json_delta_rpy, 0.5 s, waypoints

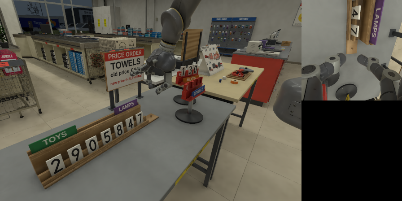R 578 242 1045, 26 12 -96, 87 39 29, 23, tips 0 -24 176, 30 121 160, 0 22 178, -30 123 159. Base. Camera -7 539 1289, 82 -39 -43, -42 -91 2

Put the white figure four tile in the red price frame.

{"arm": {"position": {"x": 10.9, "y": 109.8, "z": -81.4}, "rotation": {"roll": -1.2, "pitch": 2.1, "yaw": 0.3}, "thumb": {"thumb_x": 0.0, "thumb_y": -0.3, "thumb_z": -0.2}, "index": {"index_x": 0.0, "index_y": 1.5, "index_z": -1.7}, "middle": {"middle_x": 0.0, "middle_y": 0.4, "middle_z": 0.1}, "ring": {"ring_x": 0.0, "ring_y": 2.4, "ring_z": -2.4}}}
